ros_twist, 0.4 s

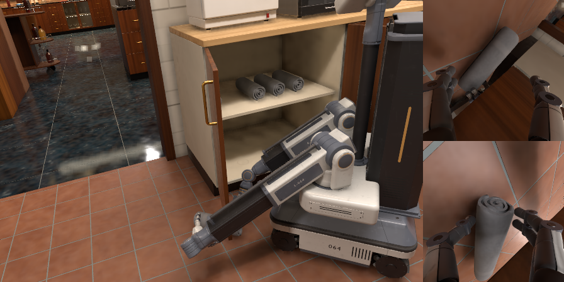R 457 186 57, 12 56 -82, -21 82 53, 66, tips 0 -40 146, 12 44 147, -12 42 147. L 548 317 112, 18 -88 -44, 63 -24 74, 126, tips 0 74 145, 12 -73 147, -12 -73 146. Camera -29 1296 1142, 41 -79 -45, -91 -41 -9

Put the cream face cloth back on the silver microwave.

right_twist: {linear: {x: -0.005, y: -0.088, z: 0.006}, angular: {x: 0.00, y: 0.00, z: 0.35}}
right_gripper: {position: 0.048}
right_thumb: {thumb_x: 0.000, thumb_y: 0.006, thumb_z: -0.002}
right_index: {index_x: 0.000, index_y: -0.006, index_z: -0.002}
right_middle: {middle_x: 0.000, middle_y: -0.005, middle_z: 0.000}
left_twist: {linear: {x: 0.000, y: 0.000, z: 0.000}, angular: {x: 0.00, y: 0.00, z: 0.00}}
left_gripper: {position: 0.126}
left_thumb: {thumb_x: 0.000, thumb_y: 0.000, thumb_z: 0.000}
left_index: {index_x: 0.000, index_y: 0.000, index_z: 0.000}
left_middle: {middle_x: 0.000, middle_y: 0.000, middle_z: 0.000}
